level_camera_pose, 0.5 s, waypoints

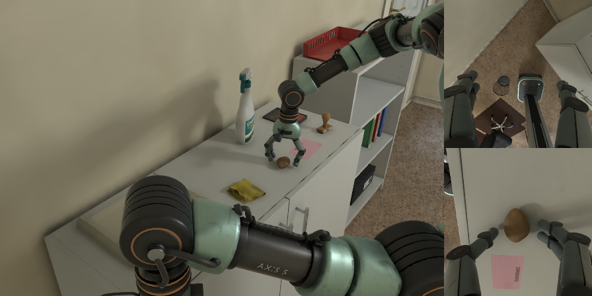R 201 754 1161, -2 100 0, -89 -2 46, 65, tips 0 -42 146, 12 41 146, -12 40 146. L -64 511 313, 0 100 0, -10 0 100, 126, tips 0 75 145, 12 -74 147, -12 -74 147. Camera 778, 0 52 85, 100 0 0
R550689540498600500411498546065t500500500i500500500m500500500 L484628328500600500490500600126t500500500i500500500m500500500

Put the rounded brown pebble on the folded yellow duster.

R550690540498600501411498546065 L484628329500600500490500600126
